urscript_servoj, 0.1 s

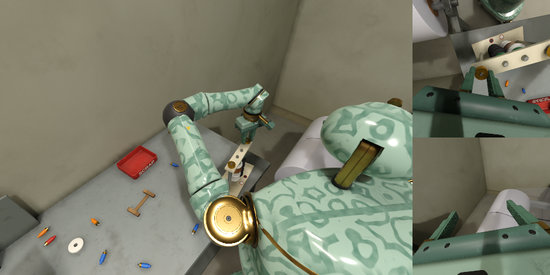R joints 26 4 13 144 148 106 145, 520 -341 1007, 92 -20 -34, -21 -98 3, 110. L joints 121 23 -102 99 -104 101 -117, 491 72 980, 0 0 -100, -36 93 0, 27. Torso joints 241. Base. Camera -115 312 1594, 72 -8 -69, -11 -99 1
servoj([0.4486, 0.0631, 0.2316, 2.5072, 2.5781, 1.8506, 2.5251]) # right
rq_move(0) # right
servoj([2.1183, 0.4057, -1.7748, 1.7206, -1.8162, 1.7594, -2.0460]) # left
rq_move(192) # left
set_torso([0.241])
set_base([0.000, 0.000, 0.0000])

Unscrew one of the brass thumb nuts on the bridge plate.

servoj([0.4481, 0.0627, 0.2320, 2.5068, 2.5788, 1.8494, 2.5253]) # right
servoj([2.0813, 0.4123, -1.7296, 1.7229, -1.8669, 1.8030, -1.5481]) # left
rq_move(255) # left
set_base([0.000, 0.000, -0.0005])
